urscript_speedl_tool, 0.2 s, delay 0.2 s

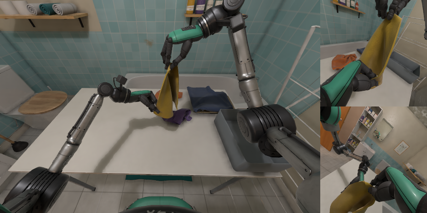R 34 175 386, -31 95 0, -95 -31 -4, 0, tips 19 41 124, 21 56 127, 2 50 124, -13 47 122, -28 49 109. L -11 356 338, 66 64 -40, -51 0 -86, 0, tips 15 -43 125, 22 -53 126, 5 -52 127, -13 -47 122, -28 -49 109. Base. Head 0 41. Camera 573, 0 70 71, 100 0 0

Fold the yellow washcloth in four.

speedl(in_tool([0.027, -0.040, 0.025, 0.05, -0.05, 0.45]), a=5) # right
rq_move(255) # right
set_thumb([0.000, 0.000, 0.000]) # right
set_index([0.000, 0.000, 0.000]) # right
set_middle([0.000, 0.000, 0.000]) # right
set_ring([0.000, 0.000, 0.000]) # right
set_little([0.000, 0.000, 0.000]) # right
speedl(in_tool([-0.022, 0.044, -0.041, 0.11, -0.39, -0.05]), a=5) # left
rq_move(255) # left
set_thumb([0.000, 0.000, 0.000]) # left
set_index([0.000, 0.000, 0.000]) # left
set_middle([0.000, 0.000, 0.000]) # left
set_ring([0.000, 0.000, 0.000]) # left
set_little([0.000, 0.000, 0.000]) # left
set_base([0.000, 0.000, 0.00])
set_head([0.00, 0.00])
